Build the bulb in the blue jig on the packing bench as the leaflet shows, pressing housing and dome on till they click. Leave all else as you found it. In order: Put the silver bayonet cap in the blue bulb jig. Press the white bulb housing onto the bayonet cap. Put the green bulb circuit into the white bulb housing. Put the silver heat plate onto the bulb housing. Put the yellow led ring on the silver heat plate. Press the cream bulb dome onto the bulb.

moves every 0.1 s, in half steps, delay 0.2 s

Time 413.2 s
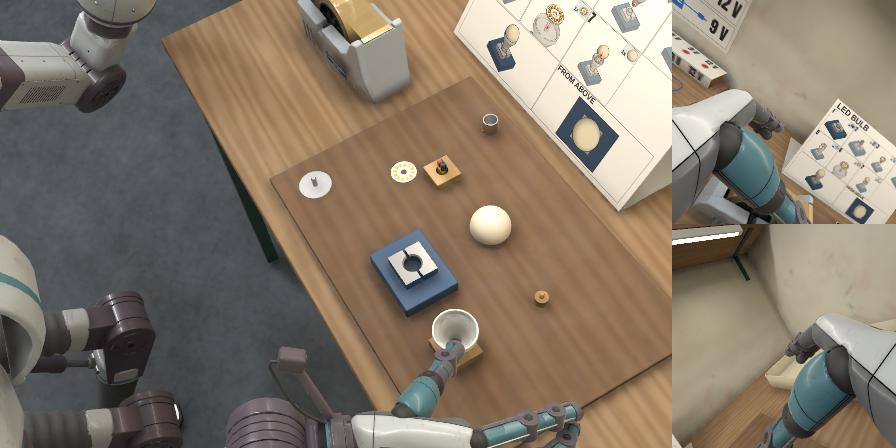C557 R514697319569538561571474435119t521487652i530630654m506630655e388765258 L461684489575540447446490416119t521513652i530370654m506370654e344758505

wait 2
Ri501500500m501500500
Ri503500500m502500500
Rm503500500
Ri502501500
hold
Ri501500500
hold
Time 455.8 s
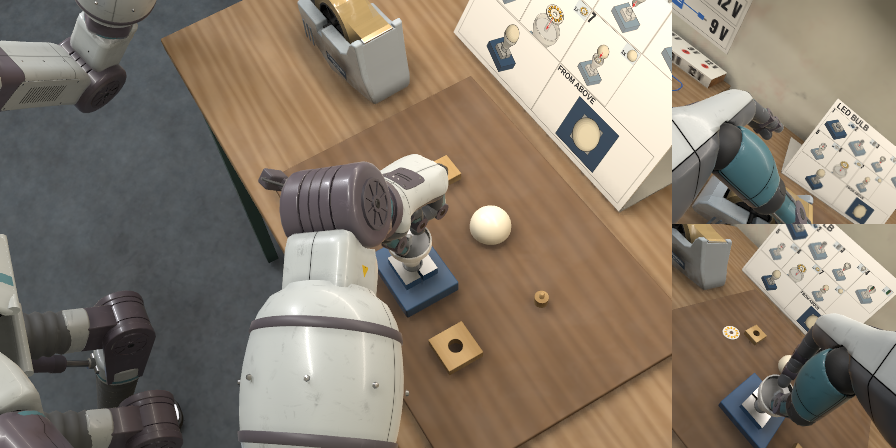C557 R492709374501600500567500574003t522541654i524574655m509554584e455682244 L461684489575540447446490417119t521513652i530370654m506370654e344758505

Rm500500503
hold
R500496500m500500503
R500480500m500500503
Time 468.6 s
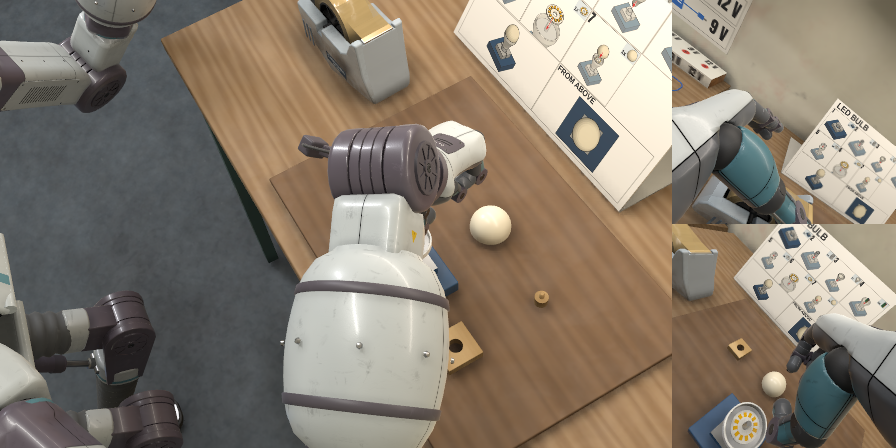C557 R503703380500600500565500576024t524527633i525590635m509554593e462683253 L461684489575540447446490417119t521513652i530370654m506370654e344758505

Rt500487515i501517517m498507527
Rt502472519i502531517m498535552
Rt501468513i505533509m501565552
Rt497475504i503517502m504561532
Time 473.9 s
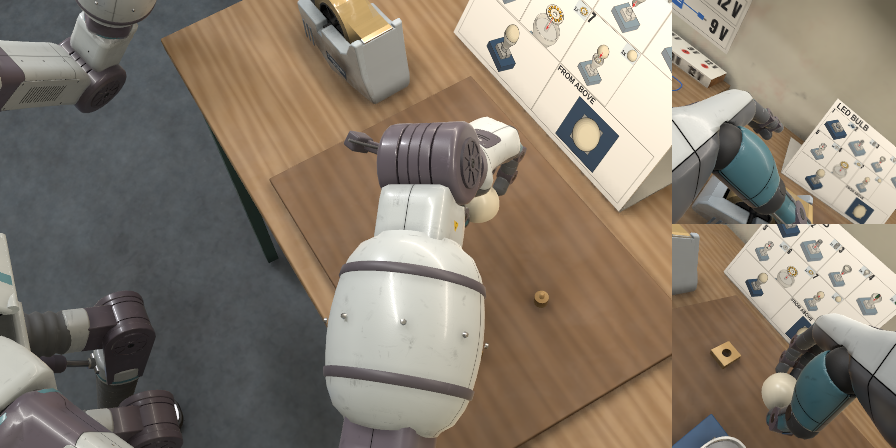C557 R511708386501600500565499576045t521523653i533588654m509589655e465685257 L461684489575540447446490417119t521513652i530370654m506370654e344758505

R425480454
R442504463
R465520476
R485524489
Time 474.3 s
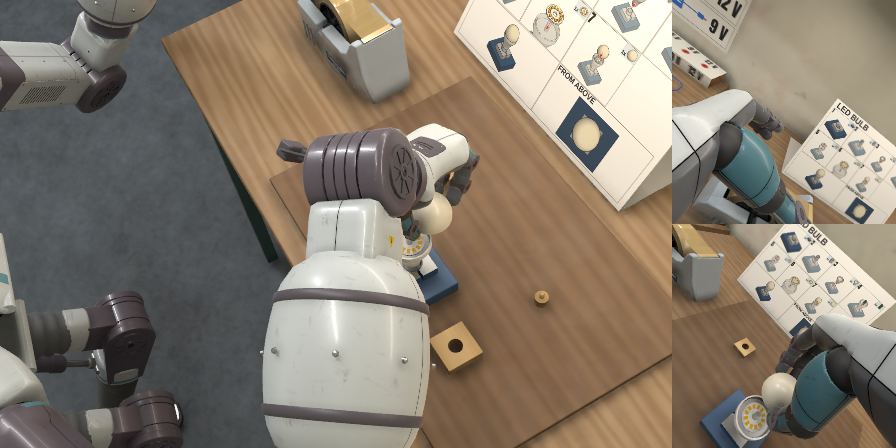C557 R497701377501600500565499576045t521523653i533588654m509589655e459681248 L461684489575540447446490417119t521513652i530370654m506370654e344758505

R497518497
hold
hold
R500500500
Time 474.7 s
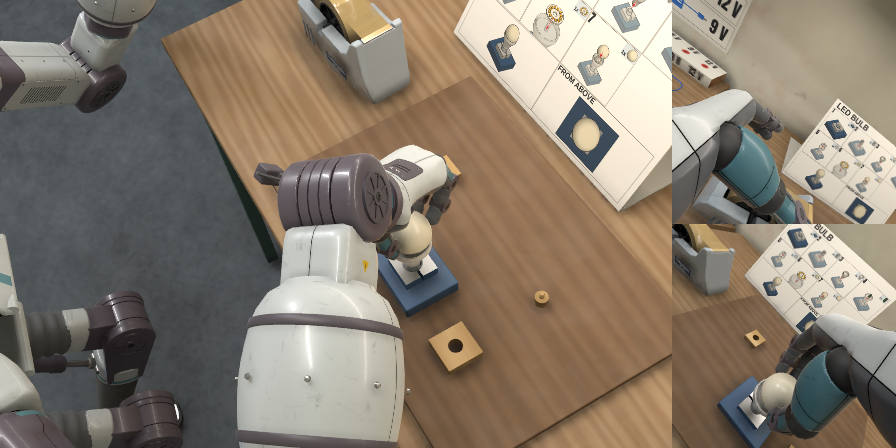C557 R492705374500600500565500576045t521523653i533588654m509589655e455681244 L461684489575540447446490417119t521513652i530370654m506370654e344758505

hold
R499502501
R497504506
R497506506
R499508504
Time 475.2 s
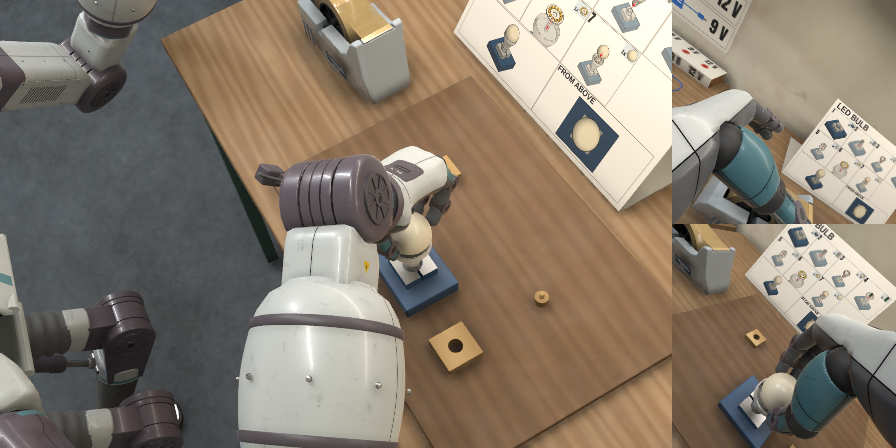C557 R492705374500600500565500576045t521523653i533588654m509589655e455681245 L461684489575540447446490417119t521513652i530370654m506370654e344758505

R499508501
R500508500
R500508500
R499510501
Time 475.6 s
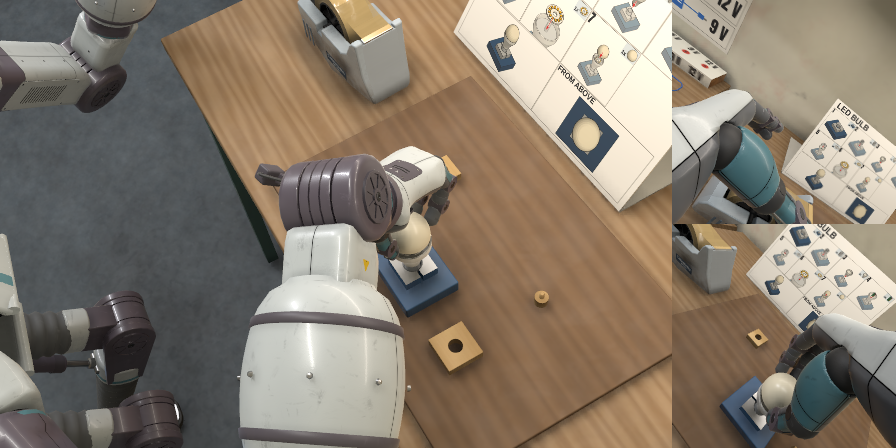C557 R492707375500600500565500576045t521523653i533588654m509589655e455682245 L461684489575540447446490417119t521513652i530370654m506370654e344758505

R499510501
R501508501
R501508501
R501510501
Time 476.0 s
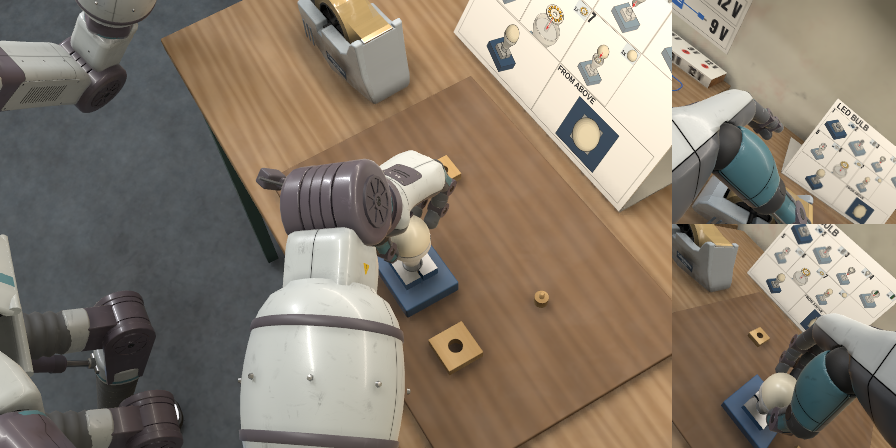C557 R492709375500600500565500576045t521523653i533588654m509589655e455682245 L461684489575540447446490417119t521513652i530370654m506370654e344758505

R500500500
hold
hold
hold
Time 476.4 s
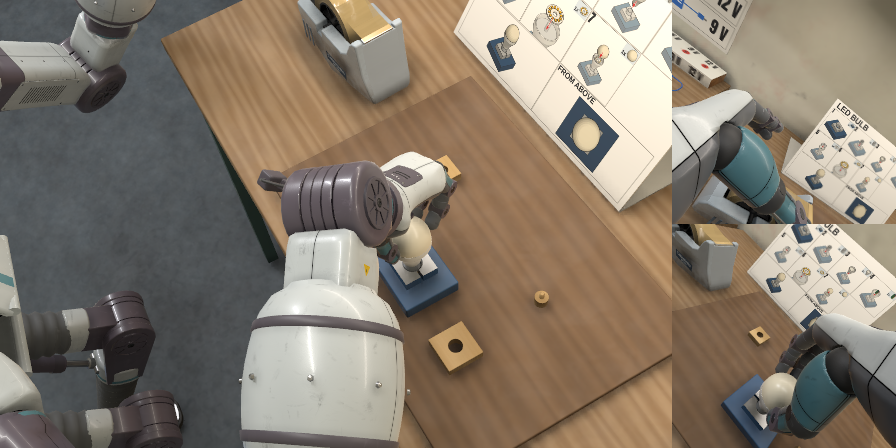C557 R492709375500600500565500576045t521523653i533588654m509589655e455683245 L461684489575540447446490417119t521513652i530370654m506370654e344758505

Rt502519497m500491497
hold
Rt502518497
Rt501509499i500496499m500496499
Rt499500500i500501500m500500501
Rt500499500m500501500
Rm500501500
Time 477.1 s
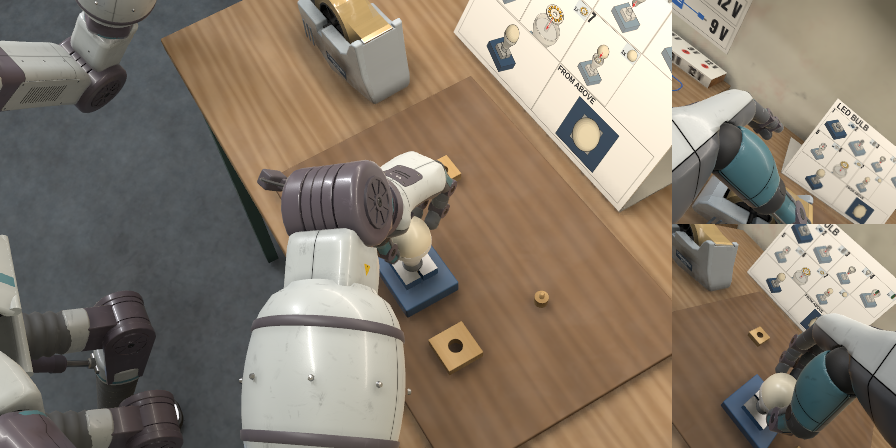C557 R492709375500600500565500576046t521522653i534589654m509589654e455683245 L461684489575540447446490417119t521513652i530370654m506370654e344758505

Rt500500499i500501500
Rt500499500i500502500m500502500
Rt500496500i500507500m500506500
Rt500492500i500510500m500511499
Ri500509500
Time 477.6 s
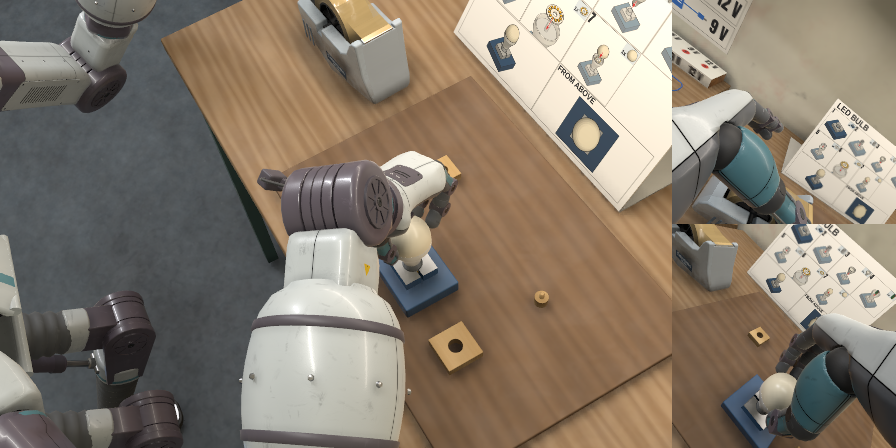C557 R492709375500600500565500576051t521520653i534591655m509591655e455683245 L461684489575540447446490417119t521513652i530370654m506370654e344758505

Rt501497500m500505500
Rt501501500
hold
Rt500501500m500499500
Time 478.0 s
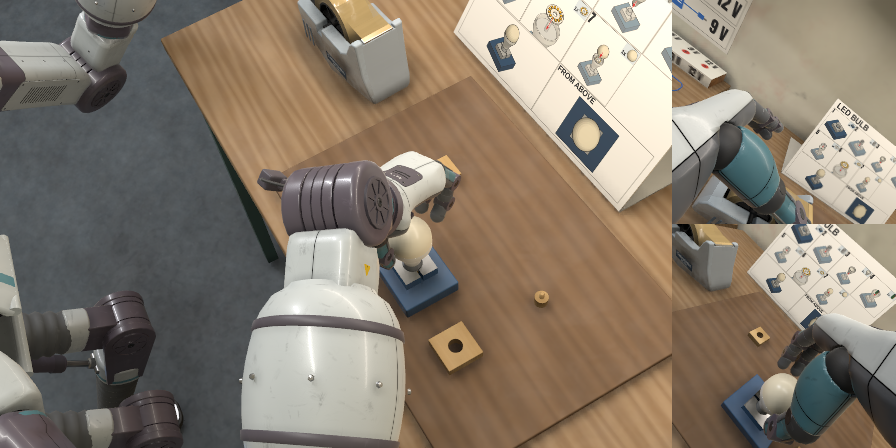C557 R492709375500600500565500576067t522515653i534601655m509602654e455683245 L461684489575540447446490417119t521513652i530370654m506370654e344758505

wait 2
R500484500t500498500i500502500m500502500
R500464497t500495500i500505500m500506500
R504448487503504497500t500493500i500506500m500507500
R510446471504508496500t500495500
R524456441508510491500
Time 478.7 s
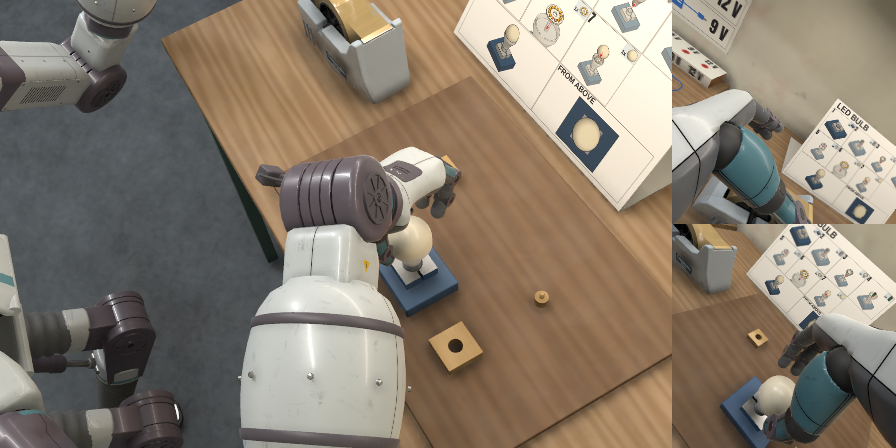C557 R492704375501600500565499576073t521512653i534605655m509605654e455681244 L461684489575540447446490417119t521513652i530370654m506370654e344758505

R537468412511512488500i500501500
R543472393511514488500
R543474390511514488500
R544478394512514487500
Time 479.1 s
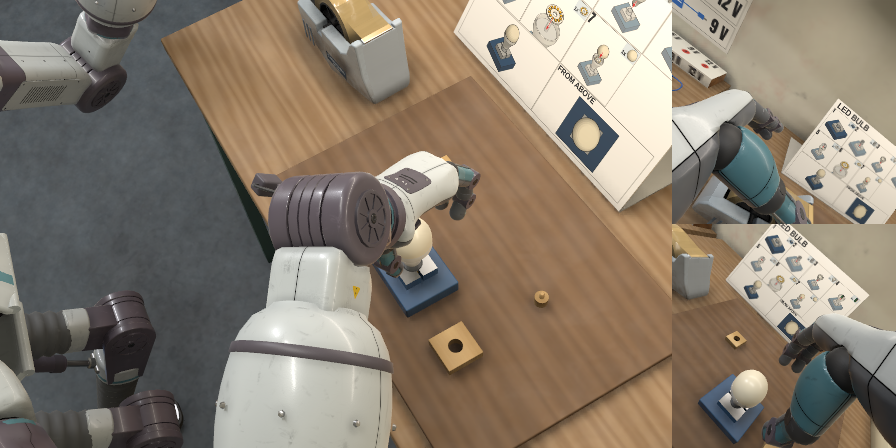C557 R497696363507600505570492571080t521508653i534608655m509608654e446677235 L461685490575540447446490417119t521513652i530370654m506370654e344758505

R543486399512516487500
R538490410511516488500
R532496426511514488500
R523502448509512490500e441476476
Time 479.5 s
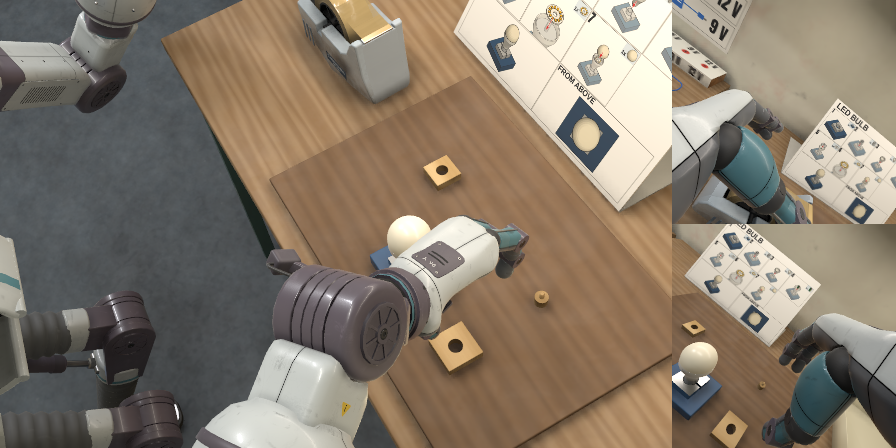C557 R507691341517598512576479562080t521508653i534608655m509608654e422667220 L461684489575540447446490417119t521513652i530370654m506370654e344758505

R514508467508510491500
R508506485
hold
hold
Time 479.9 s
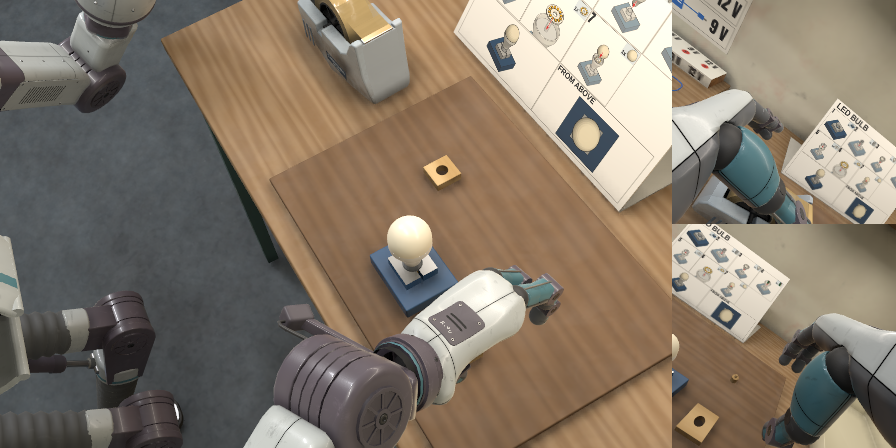C557 R512691329525595518579469553080t521508653i534608655m509608654e409661214 L461684489575540447446490417119t521513652i530370654m506370654e344758505

hold
hold
hold
hold
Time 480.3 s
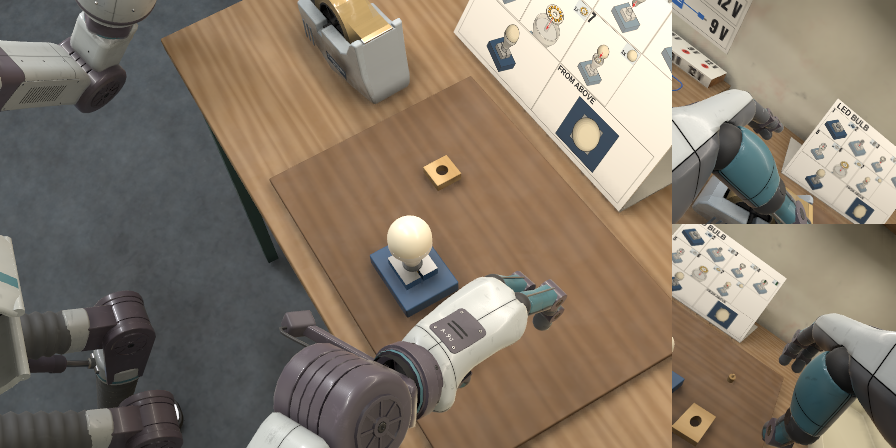C557 R513692329526595518579469553080t521508653i534608655m509608654e408661214 L461684489575540447446490417119t521513652i530370654m506370654e344758505

R500500500
hold
hold
hold
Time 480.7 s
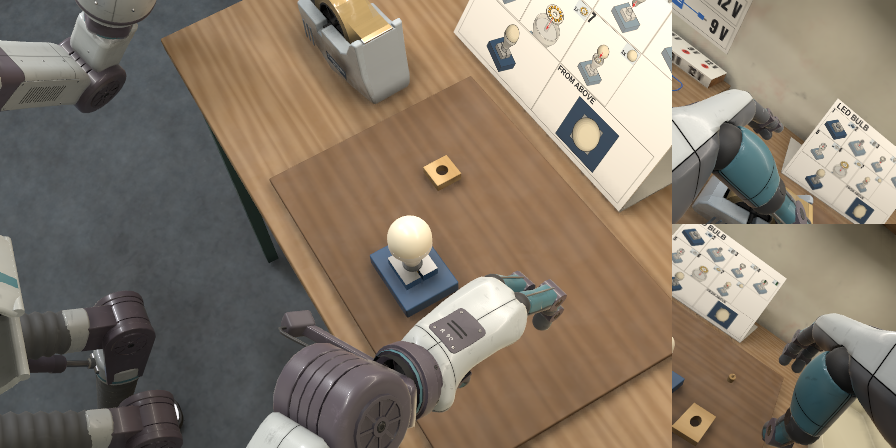C557 R513691329526595518579469553080t521508653i534608655m509608654e408661214 L461684489575540447446490417119t521513652i530370654m506370654e344758505

hold
hold
hold
hold
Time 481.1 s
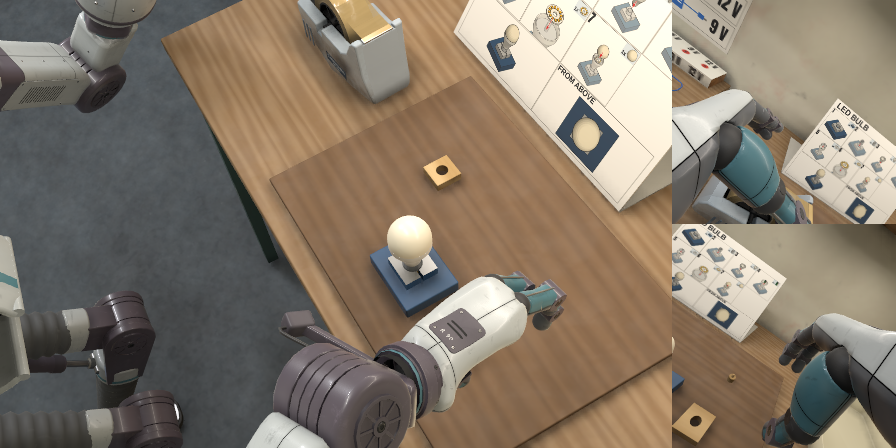C557 R513691328526595518579468553080t521508653i534608655m509608654e408661214 L461684489575540447446490417119t521513652i530370654m506370654e344758505

done
